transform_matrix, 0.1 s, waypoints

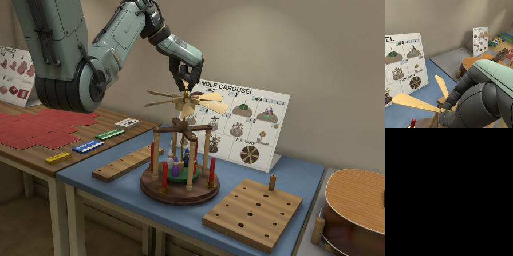R 641 50 320, 27 8 -96, 41 -91 4, 0, tips 19 44 149, 22 65 150, 8 54 76, -13 52 68. Base. Camera -186 -415 527, 83 44 -34, 49 -87 7
matrix: 0.869 0.414 0.271 0.641 0.407 -0.910 0.084 0.050 0.281 0.037 -0.959 0.320; gripper: 0.000; thumb: 0.019 0.044 0.149; index: 0.022 0.065 0.150; middle: 0.008 0.054 0.076; ring: -0.013 0.052 0.068
base: 0.000 0.000 0.000

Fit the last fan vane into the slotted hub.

matrix: 0.862 0.412 0.295 0.641 0.402 -0.911 0.096 0.050 0.308 0.036 -0.951 0.317; thumb: 0.022 0.058 0.144; index: 0.025 0.051 0.144
base: -0.001 0.000 0.000
